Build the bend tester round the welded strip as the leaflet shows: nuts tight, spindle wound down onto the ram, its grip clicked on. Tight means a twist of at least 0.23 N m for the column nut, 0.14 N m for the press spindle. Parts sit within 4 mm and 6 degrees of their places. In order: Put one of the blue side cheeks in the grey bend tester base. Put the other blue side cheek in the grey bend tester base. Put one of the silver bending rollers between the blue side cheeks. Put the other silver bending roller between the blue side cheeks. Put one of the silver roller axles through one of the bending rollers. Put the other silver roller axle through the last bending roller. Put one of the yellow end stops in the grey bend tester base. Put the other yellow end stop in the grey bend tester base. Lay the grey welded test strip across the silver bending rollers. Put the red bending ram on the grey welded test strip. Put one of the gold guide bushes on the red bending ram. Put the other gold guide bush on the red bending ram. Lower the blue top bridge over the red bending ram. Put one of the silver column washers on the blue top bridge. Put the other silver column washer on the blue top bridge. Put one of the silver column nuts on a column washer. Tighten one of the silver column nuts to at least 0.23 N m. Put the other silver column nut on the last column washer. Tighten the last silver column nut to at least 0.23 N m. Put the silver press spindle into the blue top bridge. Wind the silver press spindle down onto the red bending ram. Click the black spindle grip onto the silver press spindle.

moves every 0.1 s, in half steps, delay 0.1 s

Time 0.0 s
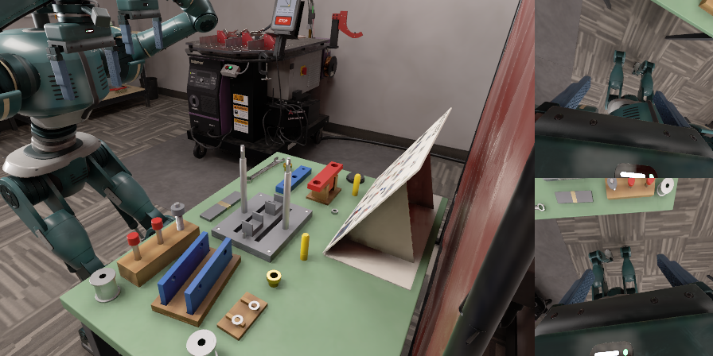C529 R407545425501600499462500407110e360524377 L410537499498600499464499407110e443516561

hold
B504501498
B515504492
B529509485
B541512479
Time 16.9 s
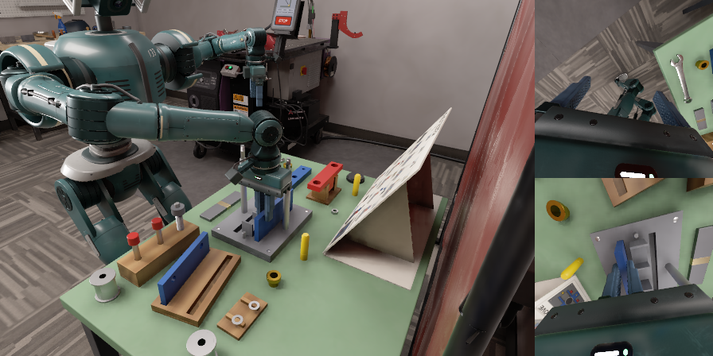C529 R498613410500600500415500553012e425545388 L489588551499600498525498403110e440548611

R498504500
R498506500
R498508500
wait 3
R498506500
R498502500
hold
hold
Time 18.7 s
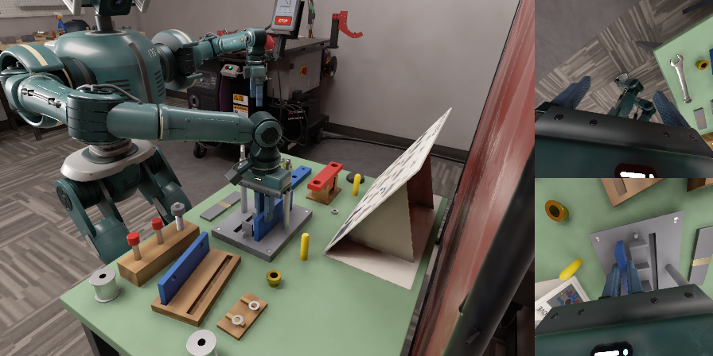C529 R498614410500600499415500553012e425546388 L489588551499600498525498403110e440548611

hold
R498500500
hold
hold
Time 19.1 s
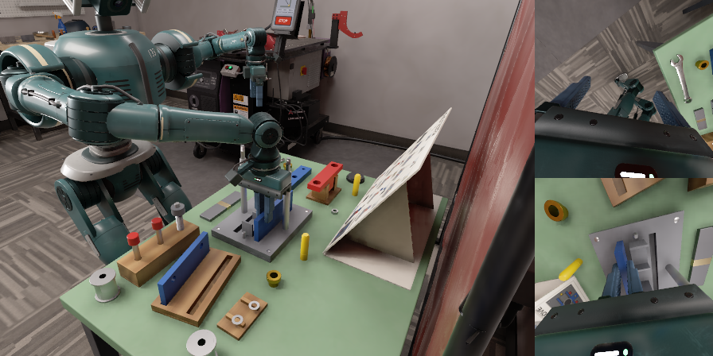C529 R498614410500600499415500553012e425546388 L489588551499600498525498403110e440548611

hold
R498498500
R498500500
R500504500
R500506500
R500506500
R500508500
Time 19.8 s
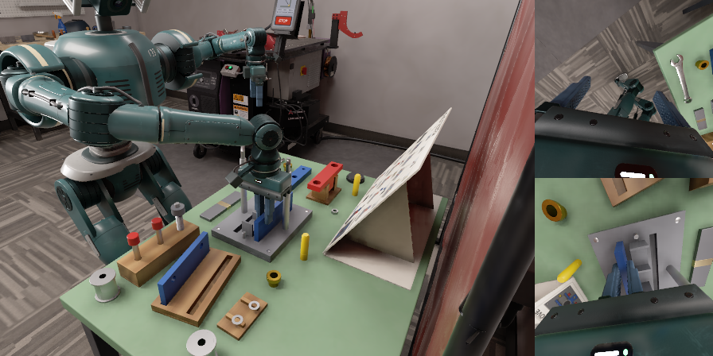C529 R498616410499600499415500553012e425547388 L489588551499600498525498403110e440548611

R500506500
R500506500500500500500
hold
R500508500
hold
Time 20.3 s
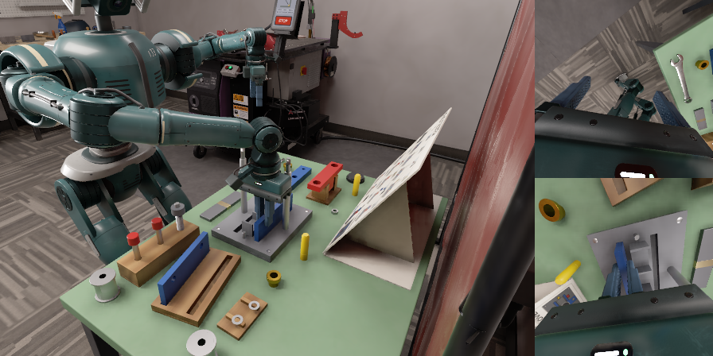C529 R498617410499600500415500553012e426547389 L489588551499600498525498403110e440548611

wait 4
R500504498
R500502500
R500500500
hold
hold
R500502500498500500514
R500502500498500500511
hold
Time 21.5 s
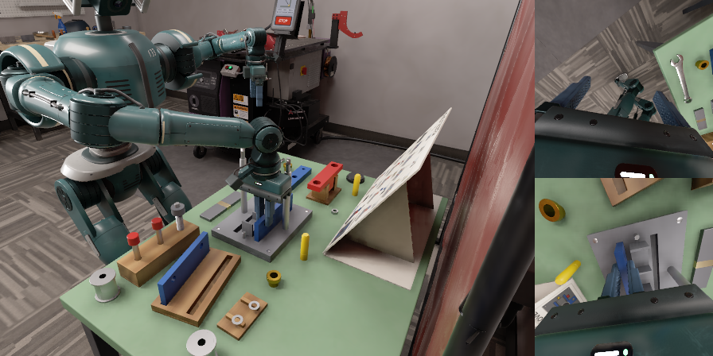C529 R498617410499600499415500553022e426547389 L489588551499600498525498403110e440548611

hold
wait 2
R500488500
R498474500
R498458498
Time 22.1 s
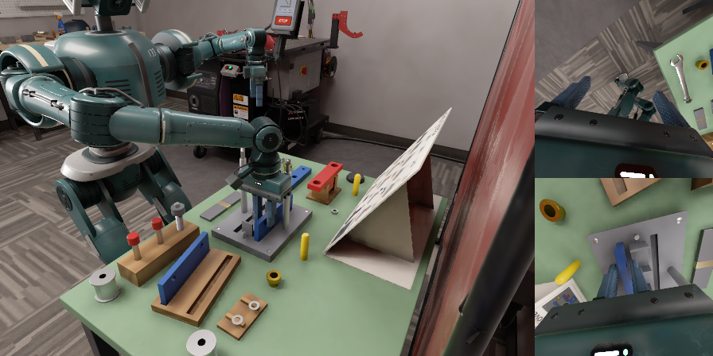C529 R498615410500600499415500553023e425546388 L489588551499600498525498403110e440548611

R500448498
R498440498
R492438492500500502504
R475456477
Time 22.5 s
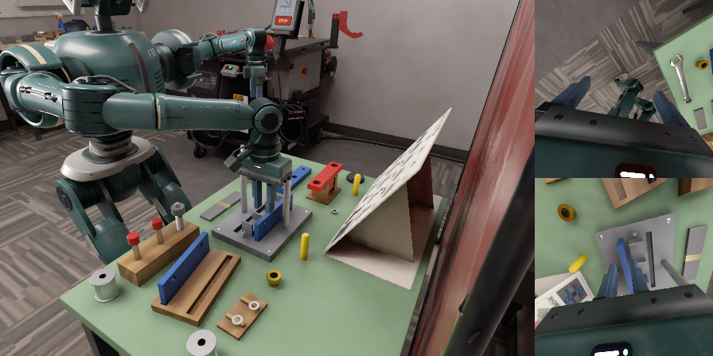C529 R498603409499600499415500553023e424539387 L489588551499600498525498403110e440548611

R458478462502500500504
R448492452e450484452
R446498448
R446500446500496500500
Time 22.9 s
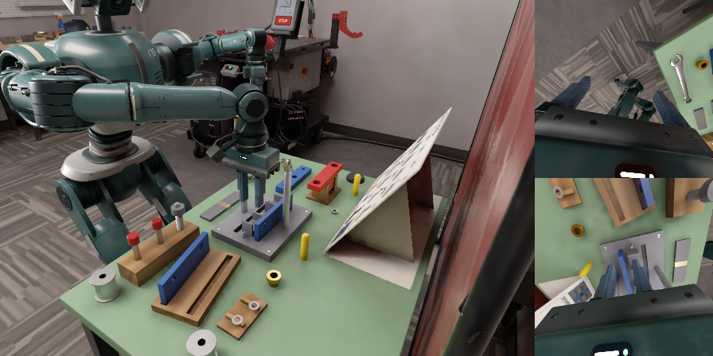C529 R488598401500600499415500553029e413536377 L489588551499600498525498403110e440548611

R445504444500492502500
R445506444500492502500
R445506444500490500505
R447504444500488500500
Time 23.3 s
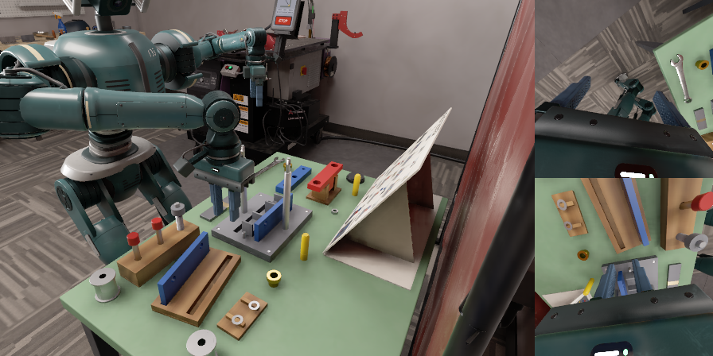C529 R476599388499600499412500548029e400537369 L489588551499600498525498403110e440548611

R447504444500490502500
R447504444500490502497
R447504444498490500500
R449506444498490500500
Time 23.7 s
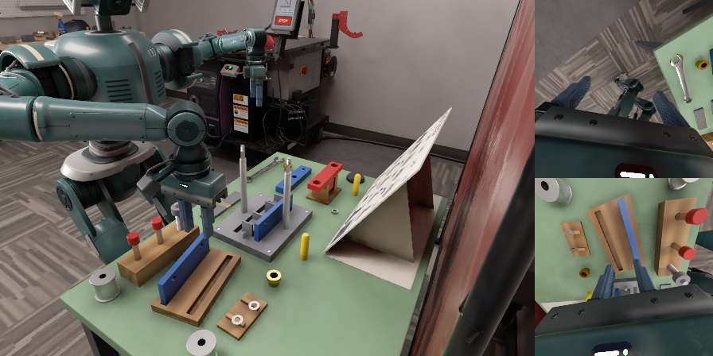C529 R464600376499600499408500540031e387538363 L489588551499600498525498403110e440548611

R452512450500490500500
R469526467
R487538487500498502500
R498534496500498502500e504506500
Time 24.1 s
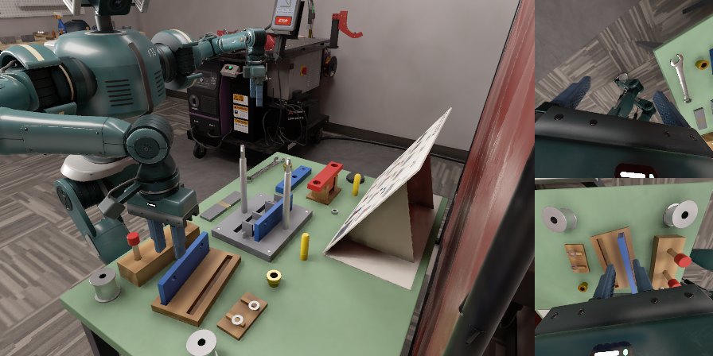C529 R455604367500600499406500535031e380541361 L489588551499600498525498403110e440548611

R500526500
R500516500
R500510500
hold
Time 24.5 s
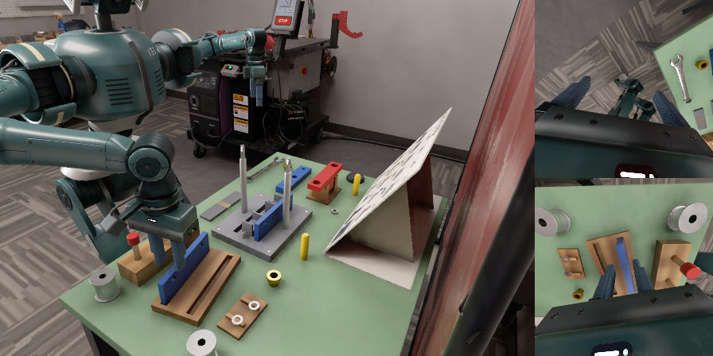C529 R455609367499600499406499534031e380542361 L489588551499600498525498403110e440547611

R500500500
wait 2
R500506500
R500514500
R500524500
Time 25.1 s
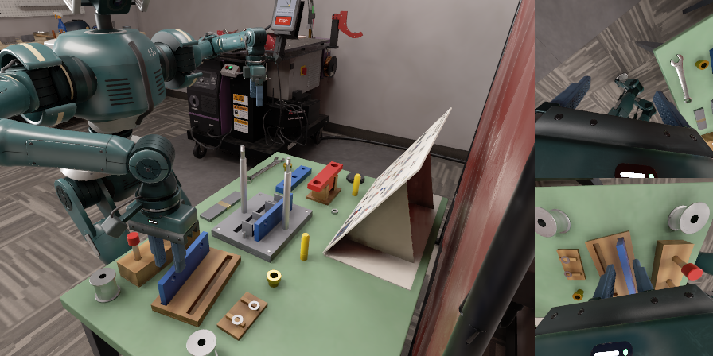C529 R455611367499600499406500534031e380542361 L489588551499600498525498403110e440547611

R500530500500500500503
R498530500
R500526500500500500496
R500520500
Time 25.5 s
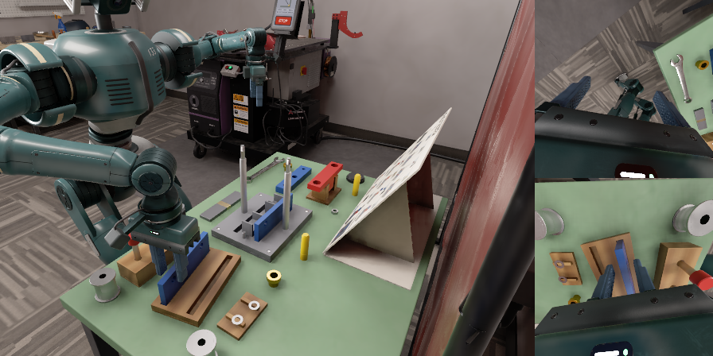C529 R455617367499600499406499534034e381545361 L489588551499600498525498403110e440547611

R500514500
R500508500
R500504500
R500502502
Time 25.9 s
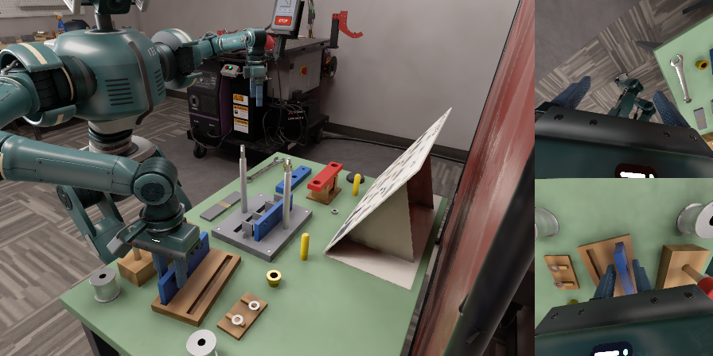C529 R455620367499600499406499534030e381546362 L489588551499600498525498403110e440547611

hold
hold
hold
R500500500500500500470
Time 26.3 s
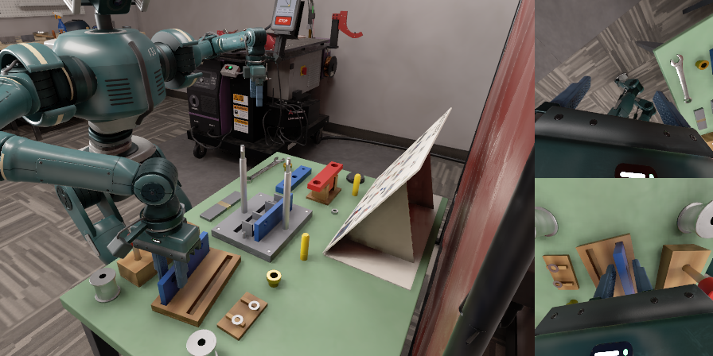C529 R455620367499600499406499534030e381546362 L489588551499600498525498403110e440547611

hold
hold
hold
hold
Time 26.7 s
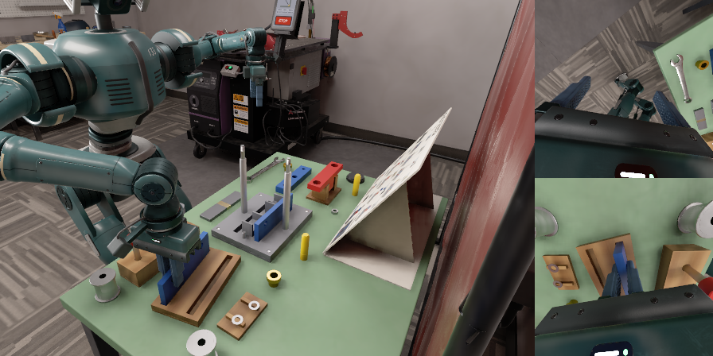C529 R455620367499600499406499534012e381546362 L489588551499600498525498403110e440547611

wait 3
R500496500
R500490500
R500480500
R502472500
R502466500
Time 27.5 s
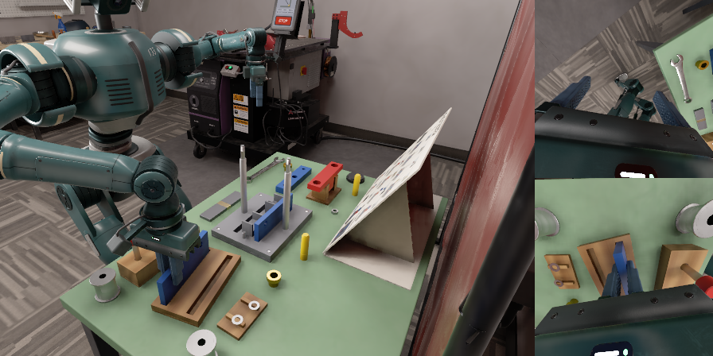C529 R455617367499600499406499534012e381545361 L489588551499600498525498403110e440548611

R500464500
R498466500
R500466500
R502464500
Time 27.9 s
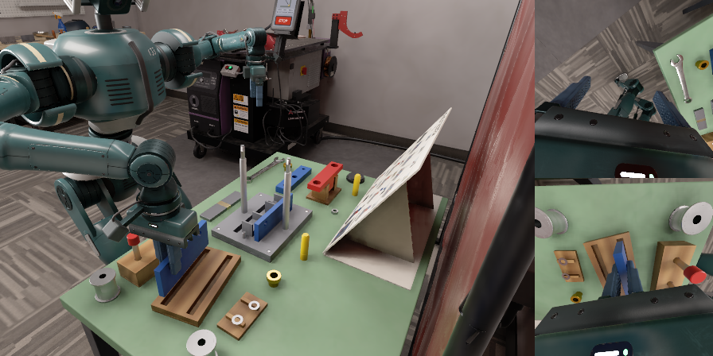C529 R455610367499600498406499534012e380542361 L489588551499600498525498403110e440547611

R500466500
R500472500
R500476502
R500482502
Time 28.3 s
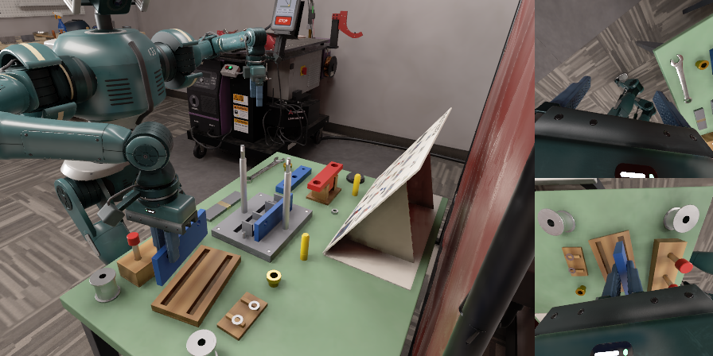C529 R455603367499600499406499534012e380540361 L489588551499600498525498403110e440547611

R500488500
R500492500502500498500
R500494500
hold
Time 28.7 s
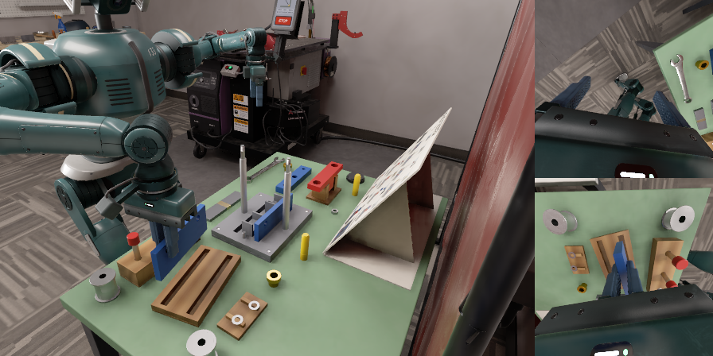C529 R455601367499600499406500534012e379539361 L489588551499600498525498403110e440547611

hold
hold
R504496508e506492502
R509496516500502500500
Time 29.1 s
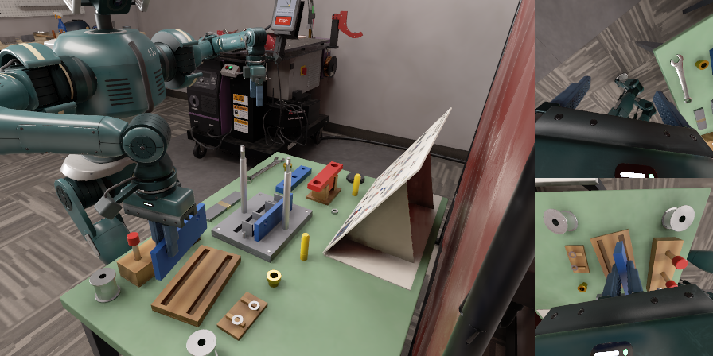C529 R455601367500600499406500534012e379539362 L489588551499600498525499403110e440547611

R515498525500504500500
R518500533502506500500
R522498541502508500500
R524498545500510500500
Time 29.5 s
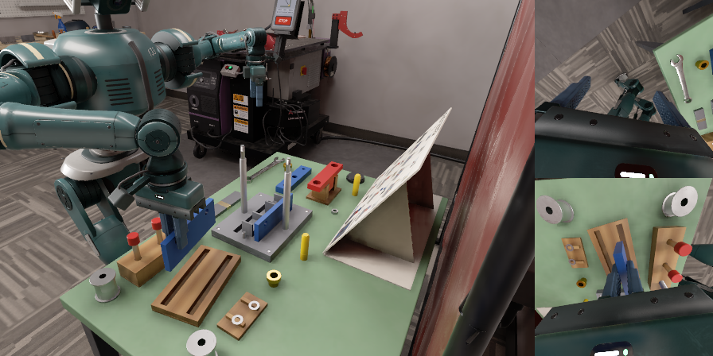C529 R459601374499600499408500538012e384538363 L489588551499600498525499403110e440547611

R526500547500508500500
R526498547502508500500
R524498547502508498500
R524498547500508498500
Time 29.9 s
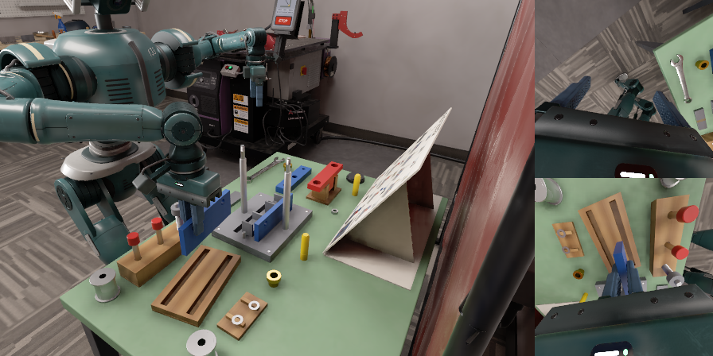C529 R465601385499600499411500545012e391538365 L489588551499600498525499403110e440547611

R526498547500508500500e537490516
R526498545502510500500
R526498545502508500500
R526498547502506498500
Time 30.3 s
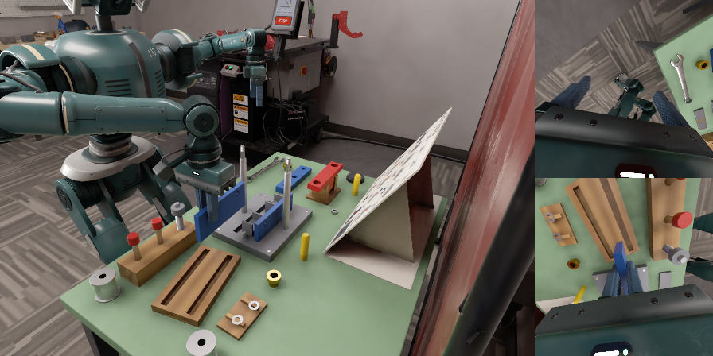C529 R471601395499600499414499550012e400537369 L489588551499600498525499403110e440548611

R526498547500504498500
R526498547500502500500
R528498545
R528498545
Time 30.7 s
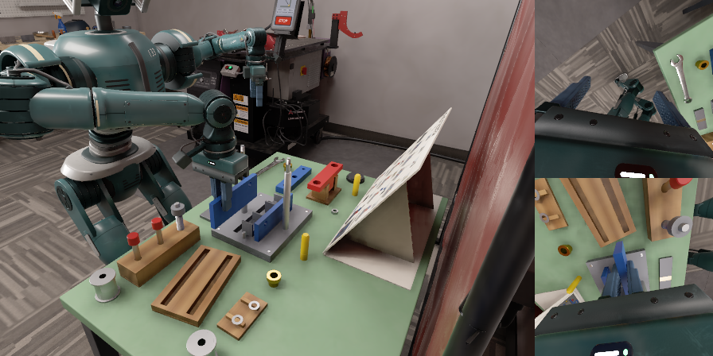C529 R477601405499600499415499552012e408537373 L489588551499600498525499403110e440548611

R526498545
R526500545
R526502541
R524508537
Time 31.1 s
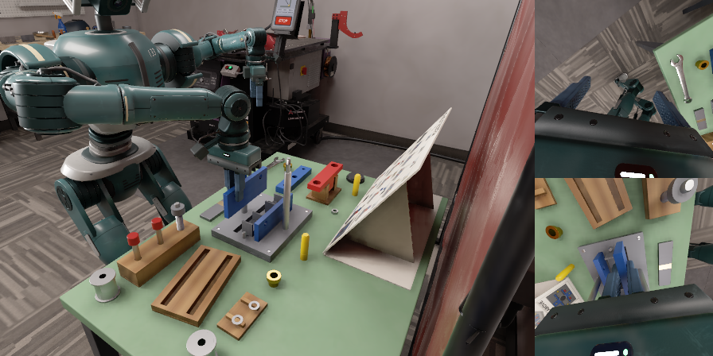C529 R482602414499600499415499552012e414537378 L489588551499600498525499403110e440548611

R517524525
R509538512
R502538504
R500532500
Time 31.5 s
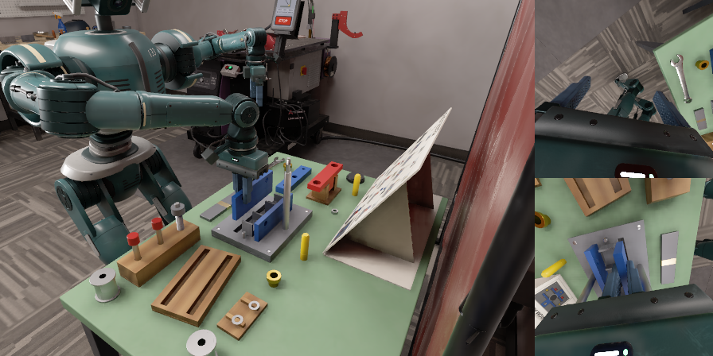C529 R485609418499600499415499552012e419541382 L489588551499600498525499403110e440548611

R500524500
R500514500
R500508500
R500504500
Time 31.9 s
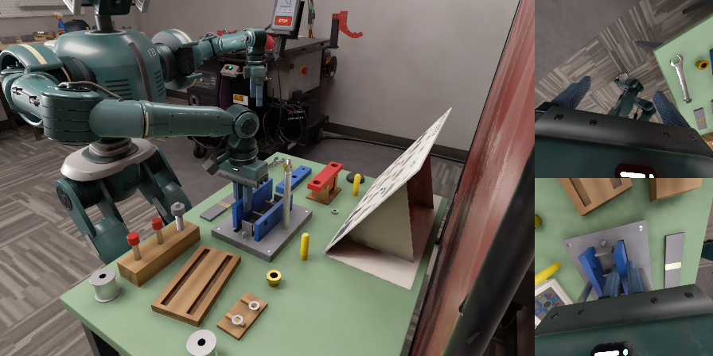C529 R485613418499600499415500552012e419543382 L489588551499600498525498403110e440548611

hold
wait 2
R500498500
R500500502502502498500
R498502502
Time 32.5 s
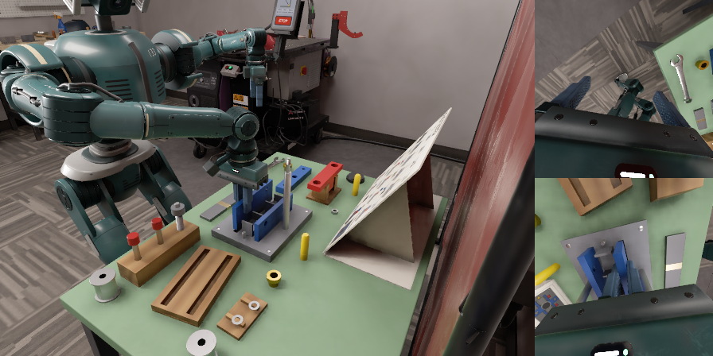C529 R485614418499600499415500553012e419544382 L489588551499600498525498403110e440548611

R498504500
R500504500
R500504502
R500504502
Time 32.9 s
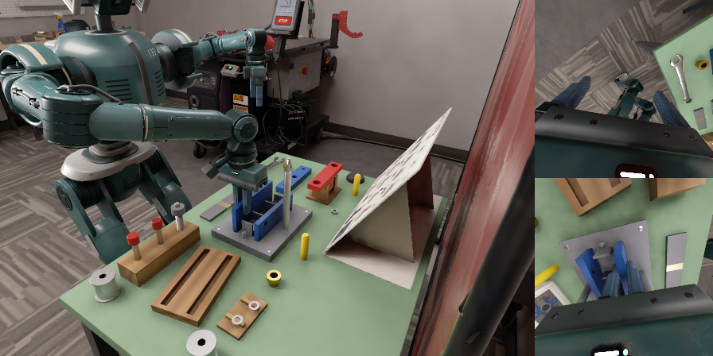C529 R485615419500600500415500553012e419544382 L489588551499600498525498403110e440548611

R500506502
R500506500
R500506500
hold
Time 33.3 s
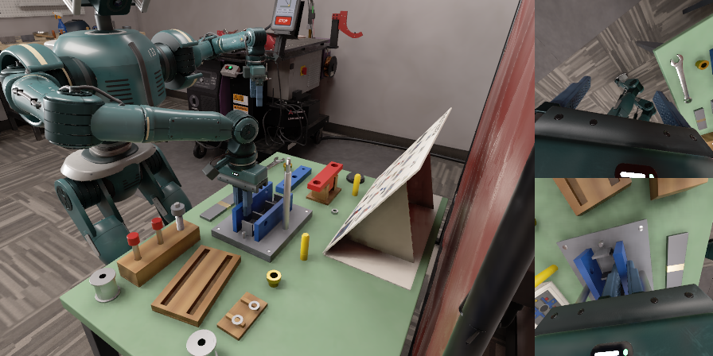C529 R485616419499600499415500553012e420545382 L489588551499600498525498403110e440548611

R500508500
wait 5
R500506500
R500504500
hold
R500502498
R498502498
hold
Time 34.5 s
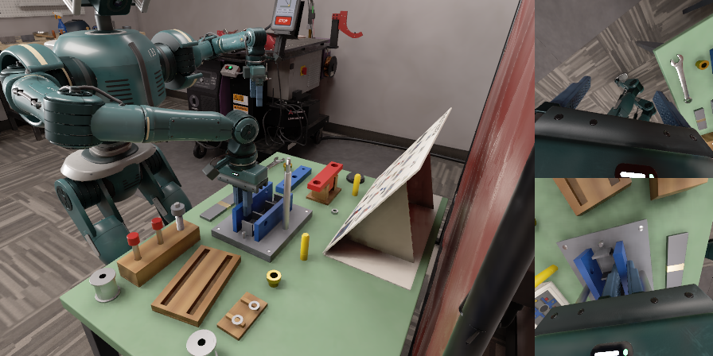C529 R485616419500600499415500553012e419545382 L489588552499600498525498403110e440548611

R498504500
hold
hold
R500504502
hold
hold
R500506500
hold
hold
R500508500
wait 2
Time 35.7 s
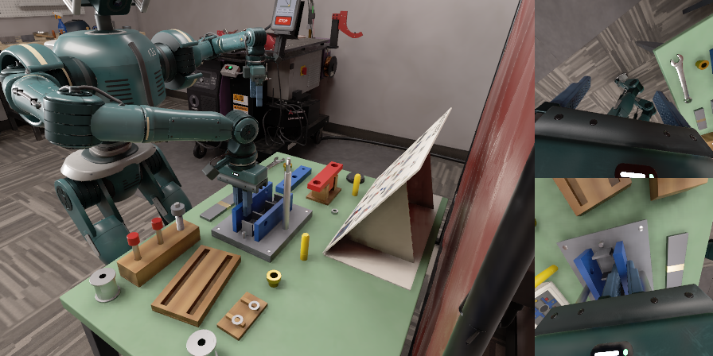C529 R485616419499600499415500553012e419545382 L489588551499600498525498403110e440548611

R500504500
R500500500
R500498500
R500496500
hold
R502498502
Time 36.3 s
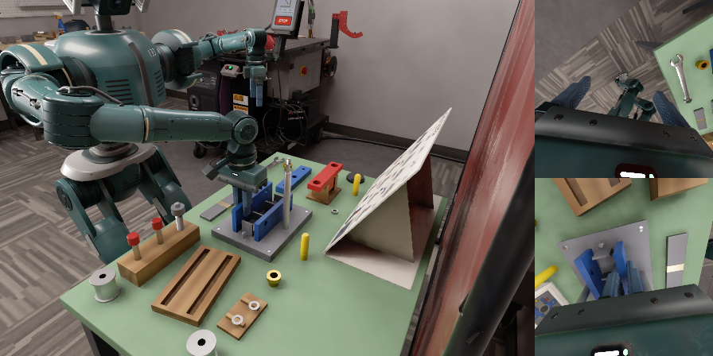C529 R485616418499600500415500553012e419545382 L489588551499600498525498403110e440548611

R502500502
R500502500
R500502500e502494502
R500502500
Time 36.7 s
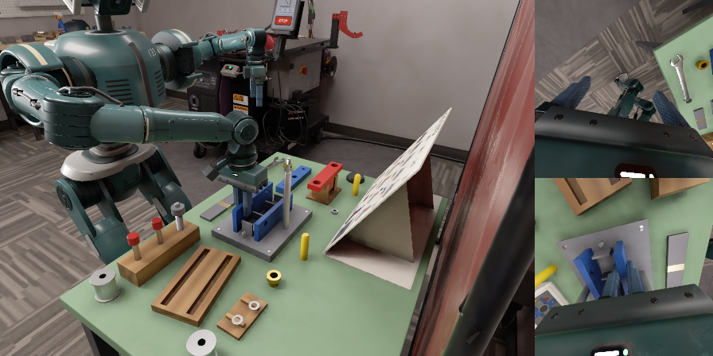C529 R485616419500600500415500553012e419545382 L489588551499600498525498403110e440548611

R500502500
hold
hold
hold
R498502498498498502500
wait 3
R496502498
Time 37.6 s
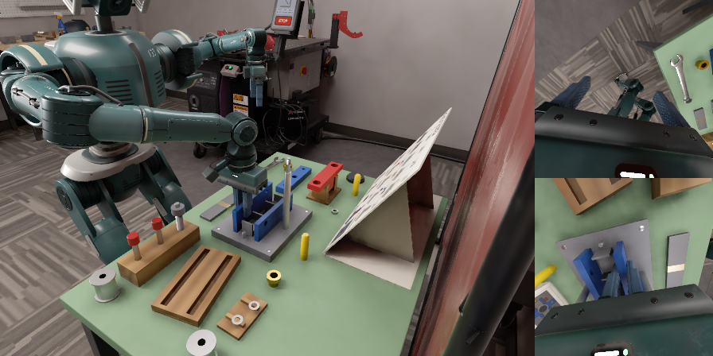C529 R485617419500600501415500552012e419545381 L489588551499600498525498403110e440548611

R496504498
R498504500
R498504500
hold
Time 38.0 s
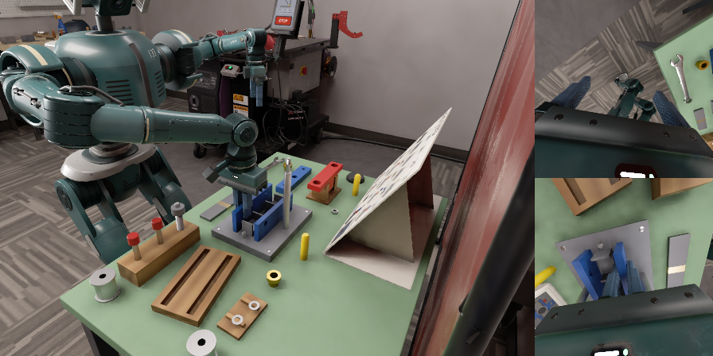C529 R485618419500600500415500553012e419545382 L489588551499600498525498403110e440548611

hold
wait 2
R500502500
hold
R500504500
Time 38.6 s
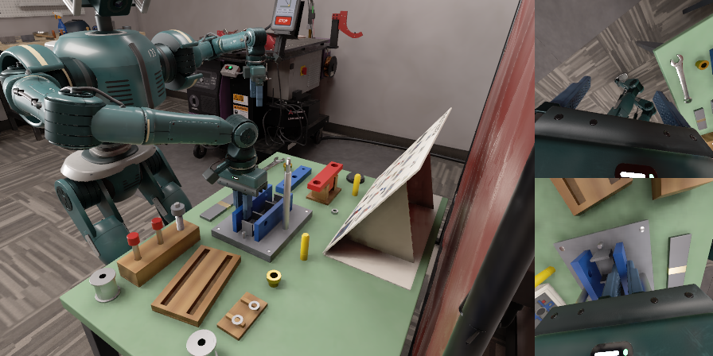C529 R485618419499600500415500553012e420545382 L489588551499600498525498403110e440548611

R500504500500500500500
R500506500
R500504500
R500504500
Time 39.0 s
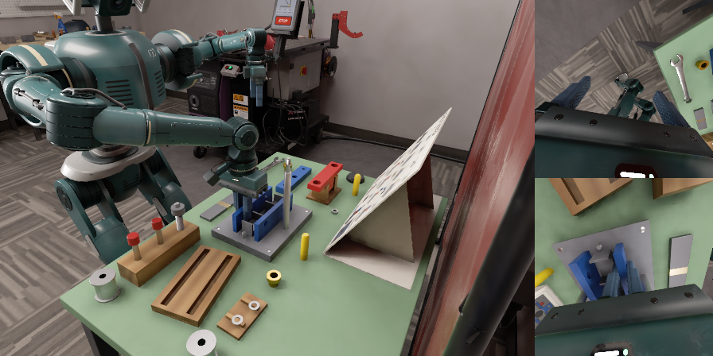C529 R485619419499600499415500553012e420546382 L489588551499600498525498403110e440548611

R500506500
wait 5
R500504500
R500502500
hold
R500500500
hold
hold
R500502500500500500514
R500502500500500500510
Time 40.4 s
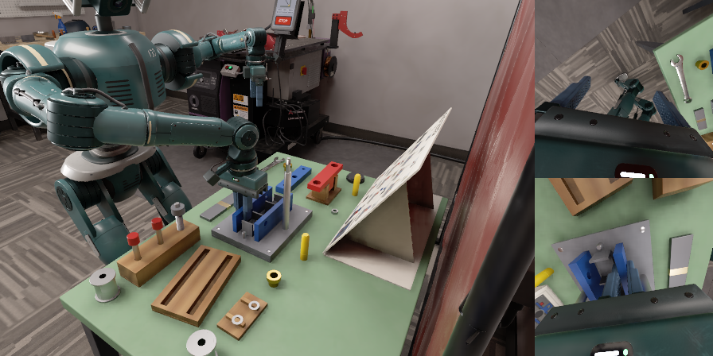C529 R485619419499600499415500553012e420546382 L489588551499600498525498403110e440548611

hold
hold
R500500500
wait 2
R500488500
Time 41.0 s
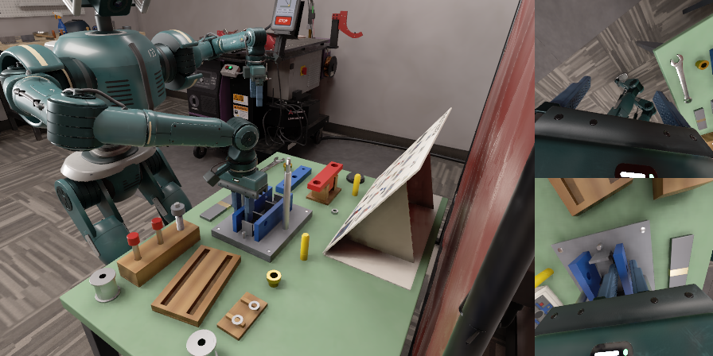C529 R485620419499600499415500553022e420546382 L489588551499600498525498403110e440548611

R500474500500500500504
R500458500
R500444500
R498434496
